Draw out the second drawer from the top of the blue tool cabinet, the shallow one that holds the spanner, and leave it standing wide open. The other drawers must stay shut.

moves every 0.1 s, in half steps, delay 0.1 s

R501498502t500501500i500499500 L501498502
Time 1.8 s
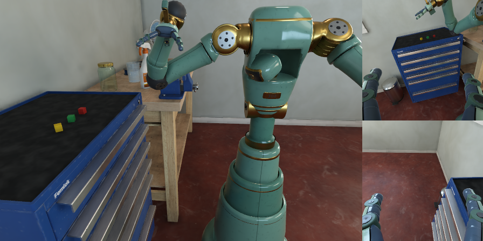C524 R484510382480540411402490517083t500451596i500549597e475545451 L596517355405516526529523593083t500550596i500451597e647552391

R499510498503502503500t500509500i500488500
R494526491509504507500t500512500
R486544482513504512500t500511500i500489500
R480560471519506516500t500508499i500490499
R478574468523510519500t500507500i500496500
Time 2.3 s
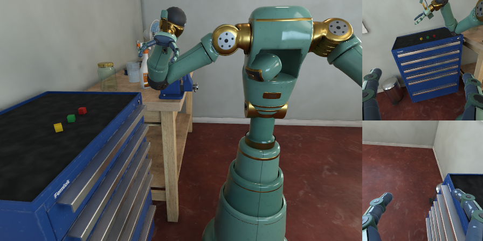C524 R481518378475546415403482519063t500463597i500537597e476545452 L596517355405516526529523593083t500550596i500451597e647552391

R480584467526510522500t500506500i500496500
R486590471526510522500t500499501i500494500
R492594480526510522500t500510500i500475496e493486499
R497592486526510522500t500501500i500499500
R500590494526510522500t500502499i500498500
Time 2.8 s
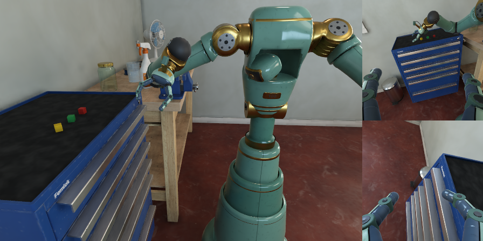C524 R477543370457558431412458520039t500471597i500521596e475544454 L595517355405516526529523593083t500550596i500451597e647552391

R499586498526510522500t500497500i500511501
R499584503526510522500t500498500i500507500
R494584502526510522500t500499500
R489584500527510519500
R483582494527510519500
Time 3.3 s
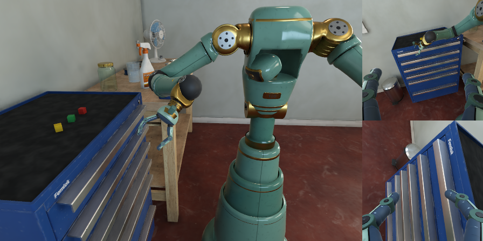C524 R475567370438562452424436515049t500469597i500529597e477548449 L596517355405516526529523593083t500550596i500451597e647552391

R477582490526510522500
R470582489526510522500e526528464
R464580491526510522500
R458576491526510522500 L501500504
R452572493526508522500
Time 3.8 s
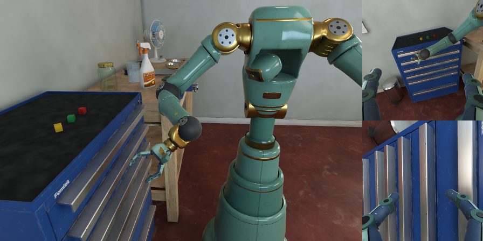C524 R466590367422557474440420503050t500469597i500530597e484557440 L596517355405516526529523593083t500550596i500451597e647552391

R445562496522508517500
R442550500516506513500
R448536504509504507500
R455522505
R464512506
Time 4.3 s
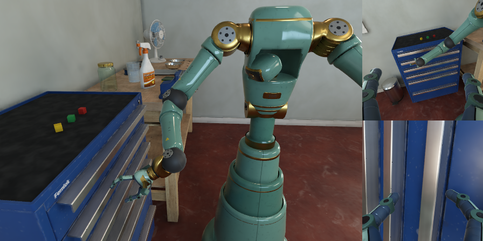C524 R451604366414550487450413492050t500469597i500530597e490560431 L596517355405516526529523593083t500550596i500451597e647552391

R474506506
R484502504
hold
R501498502
hold
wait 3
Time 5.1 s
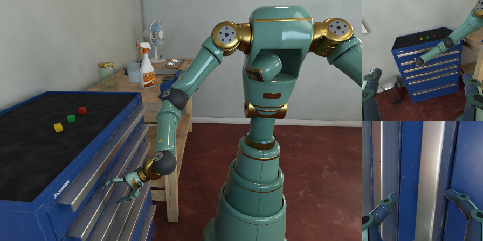C524 R446606367415550487450414493050t500469597i500530597e490560430 L596517355405516526529523593083t500550596i500451597e647552391

R501496504
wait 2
Rt500501500i500499500
R489498504t500505500i500495500
R478498505
R478496505i500495500
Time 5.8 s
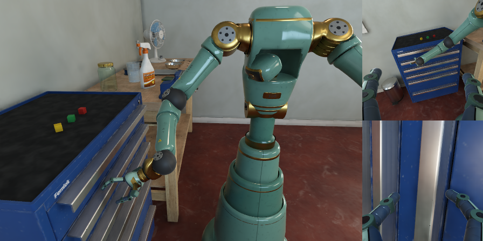C524 R446606367415550487450414493049t500470597i500530597e490559431 L596517355405516526529523593083t500550596i500451597e647552391

R483498505t500504500i500495500
R489498504t500505500i500495500
Rt500505500i500495500
R499498503t500505500i500495500
R499498503t500506500i500495500
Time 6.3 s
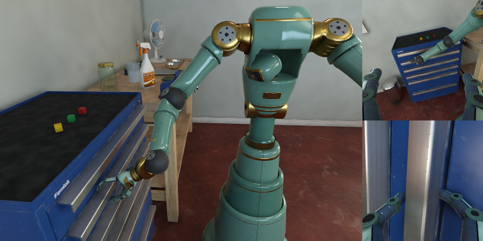C524 R441606368415550487450414493033t500478597i500522597e489558430 L596517355405516526529523593083t500550596i500451597e647552391

Rt500506500i500497500
Rt500502499
Rt500514495i500480493
Rt500525487i500465479
Rt500531481i500459468
R501498502t500529482i500460469
Rt500529482
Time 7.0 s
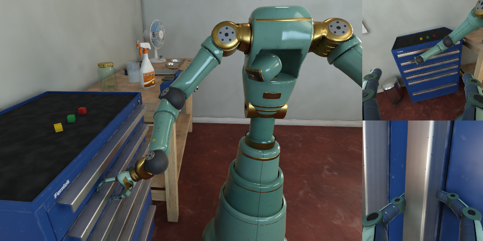C524 R441606368414550487451413493024t500484596i500518596e489558430 L596517355405516526529523593083t500550596i500451597e647552391

hold
R505496502
R511496500
R522496500
R533496497
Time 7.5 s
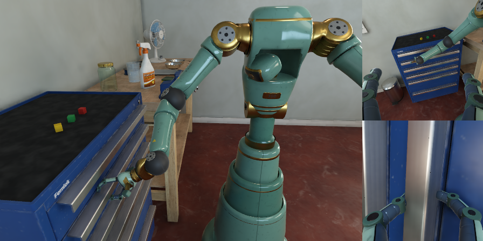C524 R441606368414549487452413493024t500484596i500519596e489559430 L595517355405516526529523593083t500550596i500451597e647552391

R550496495i500459468e504504499
R566496493
R579496492
R585496492
R594496488
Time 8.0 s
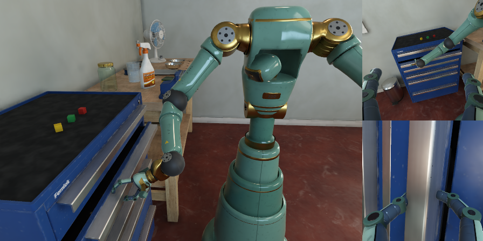C524 R453606366413549487452413493023t500485596i500519596e492561431 L596517355405516526529523593083t500550596i500451597e647552391

R601496487
R605496488
R605496488e540516475
R605496488
R605496488
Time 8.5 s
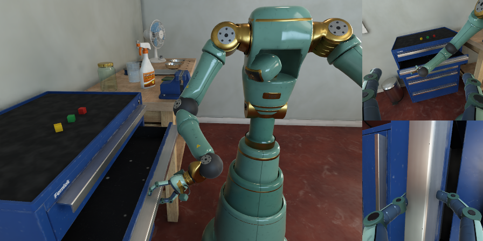C524 R479606363413548487452412493023t500485596i500519596e501567427 L595517355405516526529523593083t500550596i500451597e647552391

R605496488
R605496488
R605496488
R603496489
R597496489e560498467
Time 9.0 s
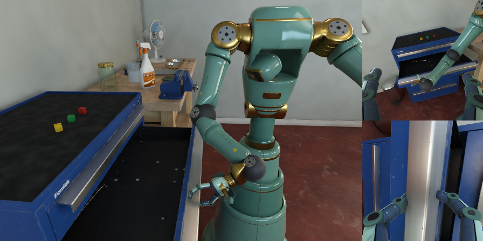C524 R505606359413548487452412493023t500485596i500519596e516571421 L596517355405516526529523593083t500550596i500451597e647552391

R587496491
R572496492
R562496494
R550496495
R540496497
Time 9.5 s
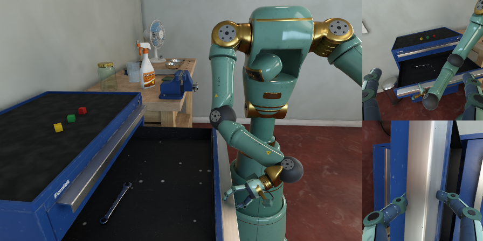C524 R526606356413548487452412493023t500485596i500519596e531570414 L596517355405516526529523593083t500550596i500451597e647552391

R528496500
R520496501500500496500
R515496500
R512496502
hold
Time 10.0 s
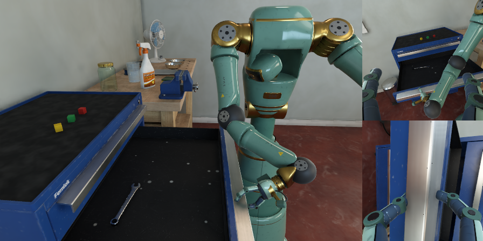C524 R532606356413548487453412493023t500485596i500518596e536569412 L596517355405516526529523593083t500550596i500451597e647552391

R505496502
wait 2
Rt500516493i500474488
R505494502t500501500i500499500
R507494501t500498500i500502500
R509494501500498496500t500497500i500505500
R517494500500494494500t500490500i500511500
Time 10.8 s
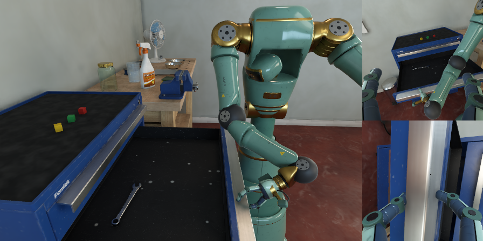C524 R533606356414549487452413493027t500481596i500519597e536569412 L596517355405516526529523593083t500550596i500451597e647552391

R528492500501488493500t500482499i500516500
R542482498503480490500i500513500
R552472496504474488500t500491500
R549462498504474490500t500498500
R538454498504474490500
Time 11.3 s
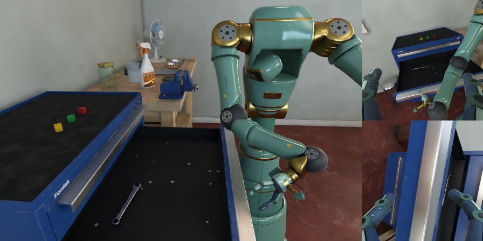C524 R543602354420556476447417484060t500463596i500534597e538570413 L596517355405516526529523593083t500550596i500451597e647552391

R523456499503478490500t500501500
R513466501501486493500
R505480502
R501492502500498500500
hold
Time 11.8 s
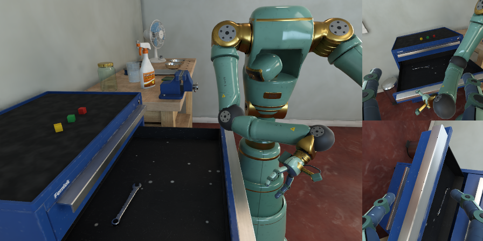C524 R550593353429562465445421473060t500464596i500535597e536570414 L596517355405516526529523593083t500550596i500451597e647552391

hold
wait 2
R496500501
R494500502
hold
hold
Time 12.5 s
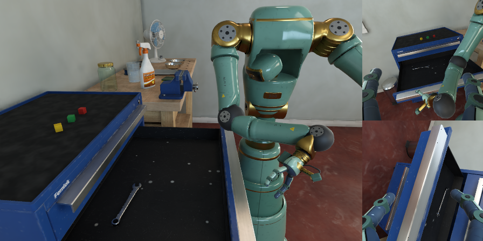C524 R550593353429561465445421473060t500464596i500535597e536570414 L596517355405516526529523593083t500550596i500451597e647552391

R499498503
hold
hold
hold
hold
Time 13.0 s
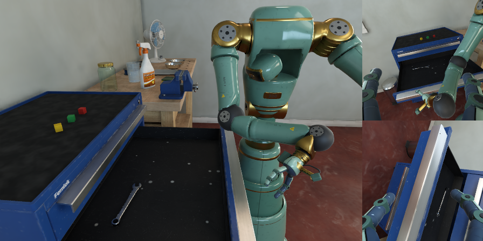C524 R550593353429561465445421473060t500464596i500535597e536570414 L596517355405516526529523593083t500550596i500451597e647552391

hold
hold
hold
hold
hold
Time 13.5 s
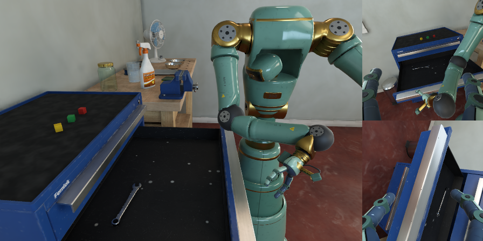C524 R550593353429561465445421473060t500464596i500535597e536570414 L596517355405516526529523593083t500550596i500451597e647552391

done
